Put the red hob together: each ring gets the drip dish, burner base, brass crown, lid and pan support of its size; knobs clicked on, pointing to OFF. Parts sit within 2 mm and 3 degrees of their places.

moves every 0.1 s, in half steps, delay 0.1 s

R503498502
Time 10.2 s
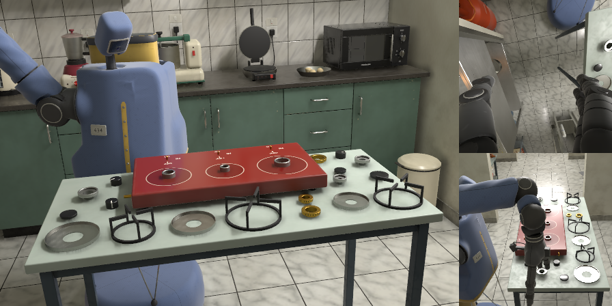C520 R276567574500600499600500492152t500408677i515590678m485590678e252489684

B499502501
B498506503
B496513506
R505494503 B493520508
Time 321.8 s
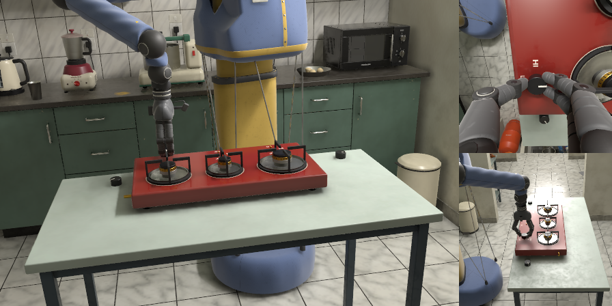C520 R441631631500600500507500400025t500476676i515521678m485526678e361499686

R501502503
R502504501
R501504503
R501504503
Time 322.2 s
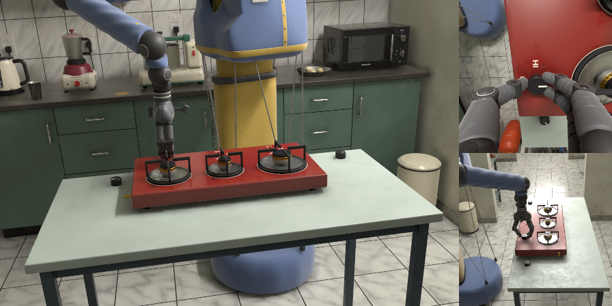C520 R441632631500600500507500400025t500476676i515521678m485526678e361499685

R501504503
R501504503
R501502503
R501502503
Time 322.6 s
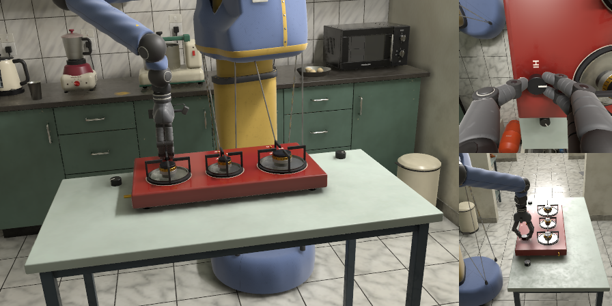C520 R441634631500600500507500400025t500476676i515521678m485526678e361499685

R501502503
R502502501
R502502501
hold
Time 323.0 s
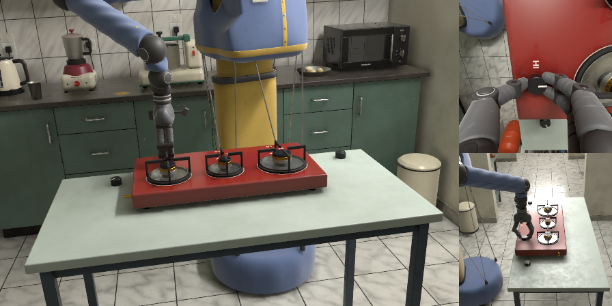C520 R441635631500600500507500400025t500476676i515521678m485526678e362500685

R501496503
hold
hold
hold
hold
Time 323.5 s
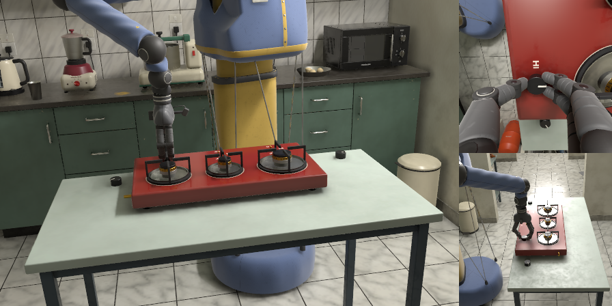C520 R441635632500600500507500400025t500475676i515521678m485525678e361500685

hold
hold
hold
hold
hold
R501494503
hold
hold
hold
hold
R501496503
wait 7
Rt500518493i500487496m500484494
Rt500505499i500496499m500495499
Rt500499500i500501500m500501500
Rt500498500i500502500m500502500
R501498503t500497500i500503500m500503500
Rt500496500i500505500m500504500
Rt500490500i500514500m500510500
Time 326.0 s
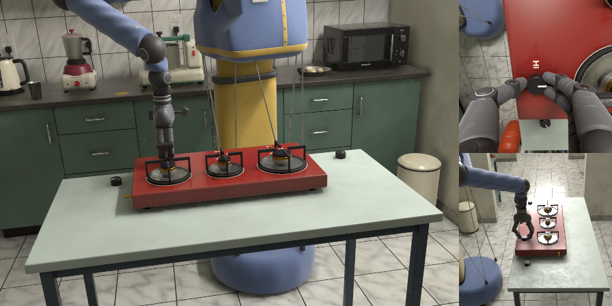C520 R441635632500600500507500400031t500472677i515523678m485528678e361500685

Rt500492500i500514500m500507500
Ri500508500m500504500
Ri500502500
Ri500499500
